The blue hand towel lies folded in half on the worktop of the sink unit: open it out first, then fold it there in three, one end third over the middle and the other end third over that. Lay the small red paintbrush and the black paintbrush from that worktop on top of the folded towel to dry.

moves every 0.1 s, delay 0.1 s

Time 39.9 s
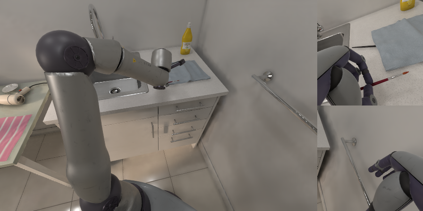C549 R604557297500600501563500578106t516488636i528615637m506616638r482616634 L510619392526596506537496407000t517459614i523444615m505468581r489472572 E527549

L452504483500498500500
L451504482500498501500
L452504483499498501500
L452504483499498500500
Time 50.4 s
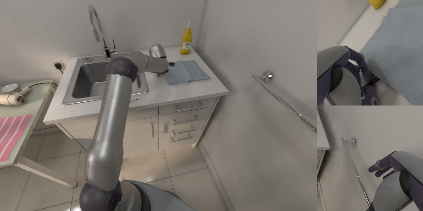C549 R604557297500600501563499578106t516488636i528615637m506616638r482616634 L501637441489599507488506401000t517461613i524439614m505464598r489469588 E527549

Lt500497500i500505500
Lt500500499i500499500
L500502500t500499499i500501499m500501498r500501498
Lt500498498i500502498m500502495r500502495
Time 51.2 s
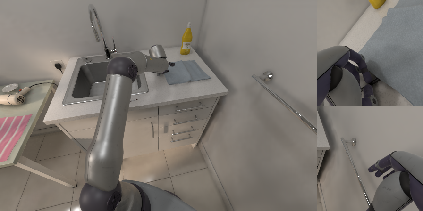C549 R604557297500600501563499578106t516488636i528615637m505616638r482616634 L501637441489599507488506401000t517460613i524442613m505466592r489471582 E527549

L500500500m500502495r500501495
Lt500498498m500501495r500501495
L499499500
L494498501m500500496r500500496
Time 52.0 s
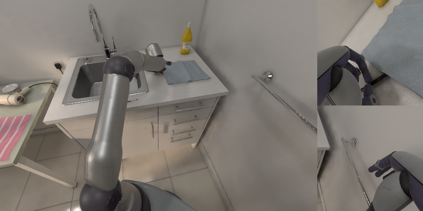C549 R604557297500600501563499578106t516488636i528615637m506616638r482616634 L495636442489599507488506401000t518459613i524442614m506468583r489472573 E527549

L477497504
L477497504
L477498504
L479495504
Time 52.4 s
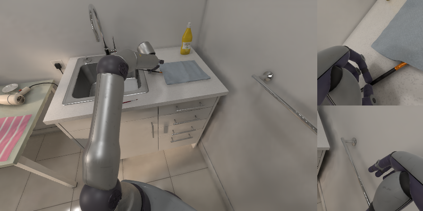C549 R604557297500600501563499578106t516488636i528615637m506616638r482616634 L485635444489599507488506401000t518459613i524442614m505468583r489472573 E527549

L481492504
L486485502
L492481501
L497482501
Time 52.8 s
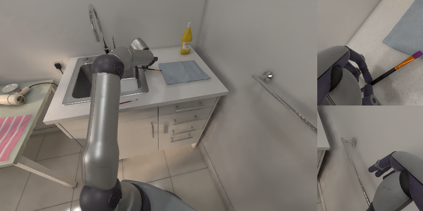C549 R604557297500600501563499578106t516488636i528615637m505616638r482616634 L478630445489599507488506401000t518459613i524442614m506468583r489472573 E527549

L499487500
L501492500
hold
L500500500
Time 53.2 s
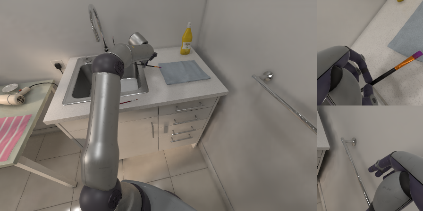C549 R604557297500600501563499578106t516488636i528615637m506616638r482616634 L477625445489599507488506401000t518459613i524442614m506468583r489472573 E527549

hold
L500500499
L499499492500499500500
L497497483500497500500
L495495469500495500500
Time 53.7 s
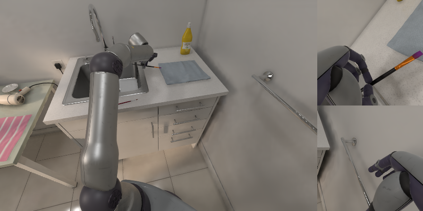C549 R604557297500600501563499578106t516488636i528615637m505616638r482616634 L477625442489599507489506401000t518459613i524442614m506468583r489472573 E527549

L495495457500494500500
L494495458500494499500
L495497465499495499500
L495498470499496500500
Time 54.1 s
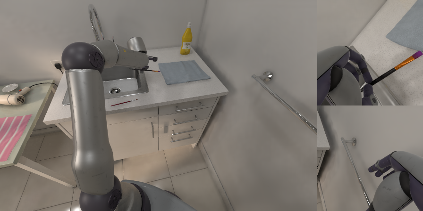C549 R604557297500600501563500578106t516488636i528615637m505616638r482616634 L475622426489599507497506400000t518459613i524442614m506468583r489472573 E527549

L496497472499496500500
L494498473499495500500
L491498473499495500500
L490499474499496500500
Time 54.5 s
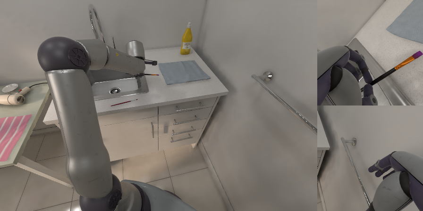C549 R604557297500600501563500578106t516488636i528615637m506616638r482616634 L473621415488599506503506400000t518459613i524442614m506468583r489472573 E527549

L490499473499496500500
L488499474499496500500
L485499476500496500500
L484500477500496500500
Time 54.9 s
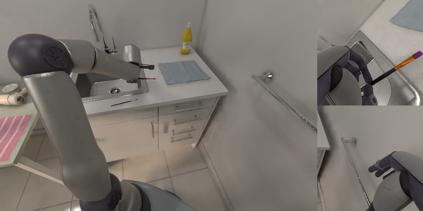C549 R604557297500600501563500578106t516488636i528615637m506616638r482616634 L467621402488599505510506401000t518459613i524442614m506468583r489472573 E527549

L483500476499495500500
L483500477499495500500
L482501479499496500500
L481502479499496500500
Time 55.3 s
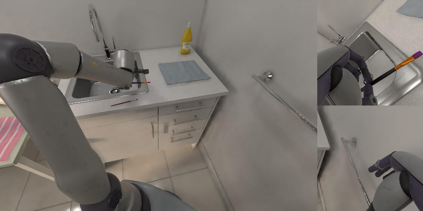C549 R604557297500600501563500578106t516488636i528615637m506616638r482616634 L460621392488599504517506402000t518459613i524442614m506468583r489472573 E527549

L481502480500495500500
L479502482500495500500
L477503485499496500500
L476503485499496500500
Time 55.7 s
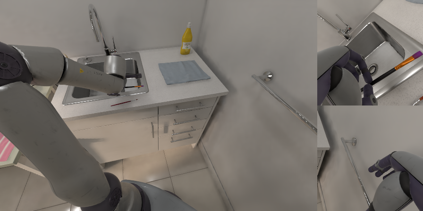C549 R604557297500600501563500578106t516488636i528615637m506616638r482616634 L451622384488599503524506403000t518459613i524442614m505468583r489472573 E527549

L475504486500495500500
L475504488500495500500
L475505488499495501500
L475504489500495501500
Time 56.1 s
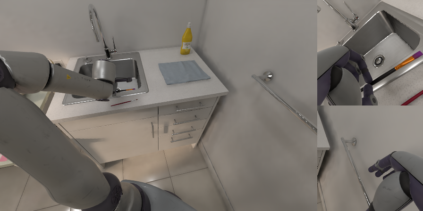C549 R604557297500600501563499578106t516488636i528615637m506616638r482616634 L440623378488599502531505405000t518459613i524442614m505468583r489472573 E527549

L474506489500495500500t500500499m500500499
L473509488500496500500
L472514488500496500500
L479518491500497500500t500498499i500504498
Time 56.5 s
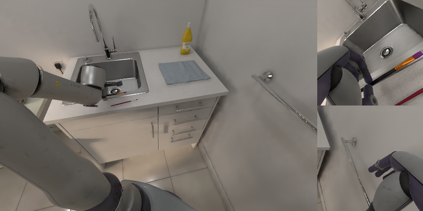C549 R604557297500600501563499578106t516488636i528615637m506616638r482616634 L428627373487599501537506407000t518459613i524442614m505468582r489472573 E527549

L488519495
L494516497
L496510498
L498505499
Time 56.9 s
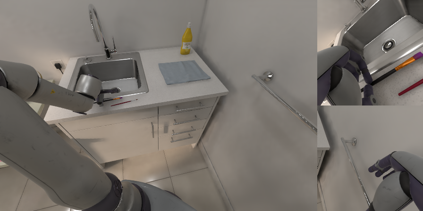C549 R604557297500600501563499578106t516488636i528615637m506616638r482616634 L423634370487599501539506408000t518459613i524443614m506468582r489472573 E527549

hold
hold
hold
L500501500
L500503501
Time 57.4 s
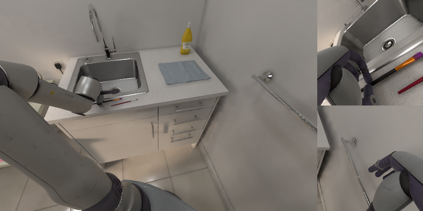C549 R604557297500600501563499578106t516488636i528615637m505616638r482616634 L423635370487599501539506408000t518459613i524443614m506468582r489472573 E527549

L500504501
L500505500
L500505500
L500505500500499500500
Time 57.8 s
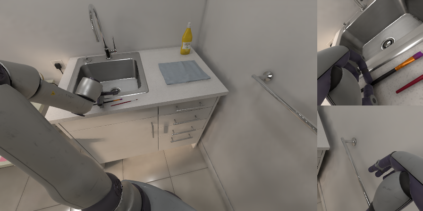C549 R604557297500600501563499578106t516488636i528615637m505616638r482616634 L423637370487599501539506408000t518459613i524443614m506468582r489472573 E527549

L500500500500500500500
hold
hold
hold
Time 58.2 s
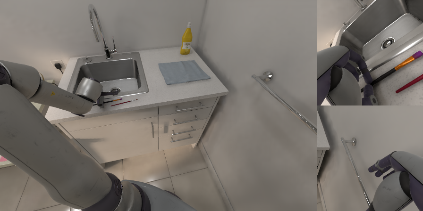C549 R604557297500600501563499578106t516488636i528615637m505616638r482616634 L423637370487599501539506408000t517459613i524443614m505468582r489472573 E527549

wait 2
Lt500499499i500502499
Lt500499500i500501500
Lt500501500i500499500
Lt500502501i500498500
L500500500t500503501i500497500
Lt500503500i500497500
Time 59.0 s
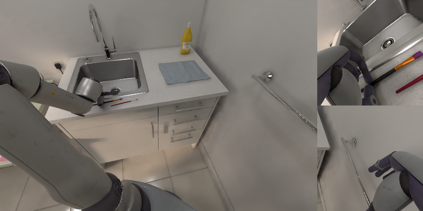C549 R604557297500600501563499578106t516488636i528615637m505616638r482616634 L423637370487599501539506408000t517460614i524442614m506468582r489472573 E527549

Lt500507499i501491500m500499505r500500505
Lt500505498i501491500m500498510r500499510
Lt500503499m500497510r500498510
Lm500497510r500498509
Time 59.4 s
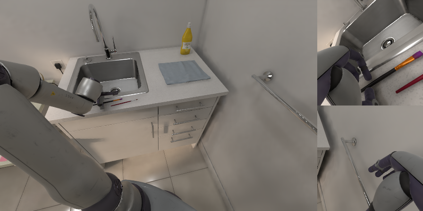C549 R604557297500600501563499578106t516488636i528615637m505616638r482616634 L423637370487599501539506408000t517467613i524434614m506467587r489472577 E527549

Lm500498507r500498506
Lm500499505r500499504
Lr500499503
hold
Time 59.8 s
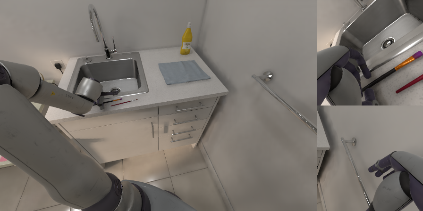C549 R604557297500600501563499578106t516488636i528615637m506616638r482616634 L423637370487599501539506408003t518467613i525431614m506464598r489470587 E527549

Lm500499501
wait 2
L500497500
L500493500
L500484501
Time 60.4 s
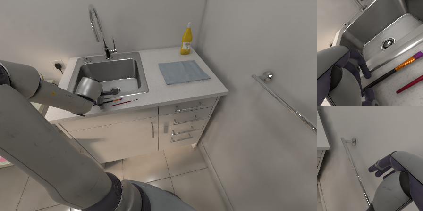C549 R604557297500600501563499578106t516488636i528615637m506616638r482616634 L423636370487599501539506408003t518467613i525431614m505463599r489469588 E527549

L500476502
L501469509500500501500
L503467517500501501500
L505474523500502501500
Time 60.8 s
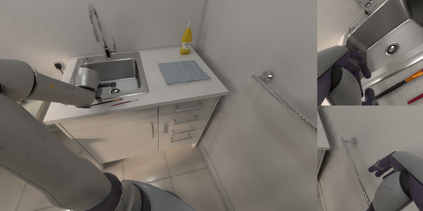C549 R604557297500600501563499578106t516488636i528615637m505616638r482616634 L423624373486599501538506408003t518467613i525431614m505463599r489469588 E527549

L505484525500502501500
L505488526500502501500
L506489525501502501500
L508492526501503501500
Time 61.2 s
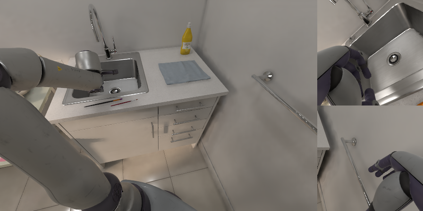C549 R604557297500600501563499578106t516488636i528615637m506616638r482616634 L425617384486599501535506407003t518467613i525431614m505463599r489469588 E527549

L510495528501503501500
L512496529501503501500
L512497528500503501500
L514498527500503500500
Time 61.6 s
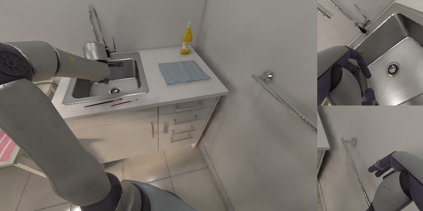C549 R604557297500600501563499578106t516488636i528615637m506616638r482616634 L430614396484599503531507405003t518467613i525431614m506463599r489469588 E527549

L517499526500503500500
L518499525500504500500
L518500525500504500500
L520500524501504500500
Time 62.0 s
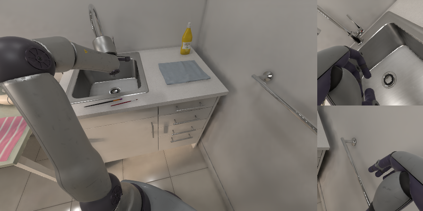C549 R604557297500600501563499578106t516488636i528615637m505616638r482616634 L437614408485599503526507404003t518467613i525431614m505463599r489469588 E527549

L523500522500504499500
L523499521500504499500
L523500521500504499500
L524500518500504499500
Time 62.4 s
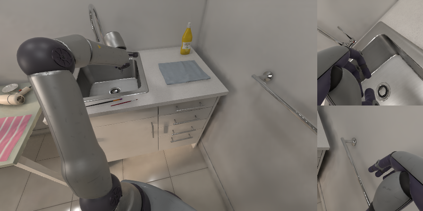C549 R604557297500600501563499578106t516488636i528615637m506616638r482616634 L447614418486599503520506402003t518467613i525431614m505463599r489469588 E527549

L526500516500504499500
L527500516499505499500
L527500516499505499500
L528500514500505499500
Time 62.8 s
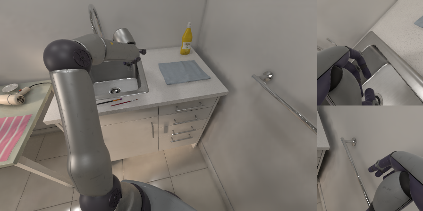C549 R604557297500600501563499578106t516488636i528615637m506616638r482616634 L459614425487599503514504401003t518467613i525431614m506463599r489469588 E527549

L529500512500505498500
L529500511499505498500
L529500511499505499500
L530500510500505499500
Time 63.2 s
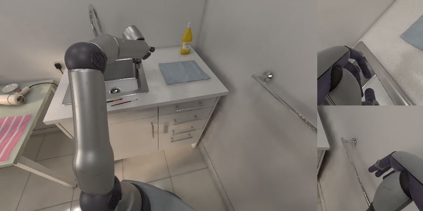C549 R604557297500600501563499578106t516488636i528615637m506616638r482616634 L471614430490599502506503400003t518467613i525431614m505463599r489469588 E527549

L530500508500505498500
L530499506499505498500
L530500506499505498500
L530500505500506498500
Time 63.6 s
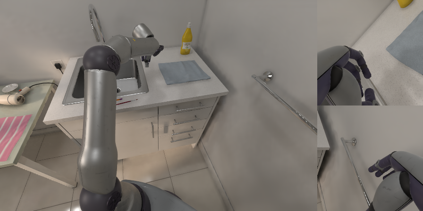C549 R604557297500600501563499578106t516488636i528615637m505616638r482616634 L483614433492600502500502400003t518467613i525431614m505463599r489469588 E527549

L531500504500506498500
L531500503499506498500
L531500502499505498500
L532500501500506498500
